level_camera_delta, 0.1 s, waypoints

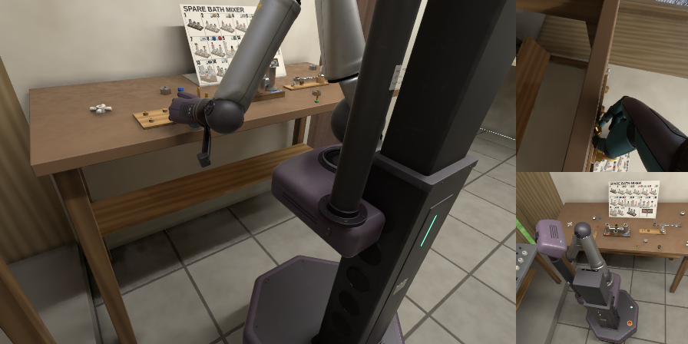R -166 297 726, 2 46 89, -98 -16 10, 8, tips 15 31 124, 15 65 126, 6 44 74, -10 41 66, -22 40 59. Base. Camera 1151, 3 53 85, 100 -5 0

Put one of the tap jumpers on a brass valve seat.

R500501500499500500494t500504500i501494500m500500500r500500500l500500500 B500500500
